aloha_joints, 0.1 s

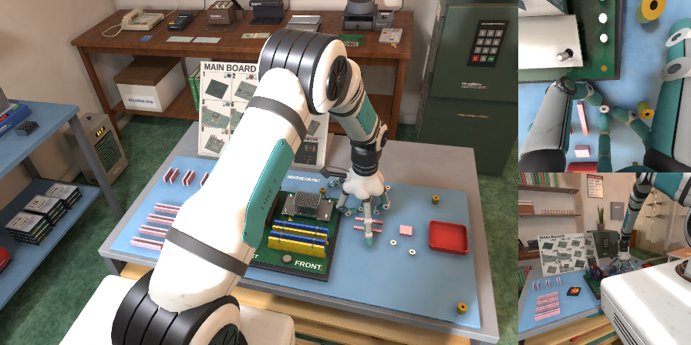R joints 17 53 87 0 39 40, 630 -171 7, 0 -1 -100, 55 -84 1, 22, tips 0 -19 132, 112 -37 129, 11 16 132, -11 15 132, -111 -36 131. Torso joints 751. Base. Camera -115 -197 792, 70 28 -65, 29 -95 -10
[0.291, 0.932, 1.524, -0.006, 0.681, 0.705, 0.14, 0.000, -0.019, 0.132, 0.112, -0.037, 0.129, 0.011, 0.016, 0.132, -0.011, 0.015, 0.132, -0.111, -0.036, 0.131, 0.751, 0.000, 0.000, 0.000]

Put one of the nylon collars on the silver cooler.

[0.290, 0.937, 1.522, -0.006, 0.679, 0.705, 0.09, 0.000, -0.015, 0.132, 0.113, -0.037, 0.130, 0.009, 0.012, 0.132, -0.008, 0.011, 0.132, -0.114, -0.037, 0.128, 0.751, 0.000, 0.000, 0.000]
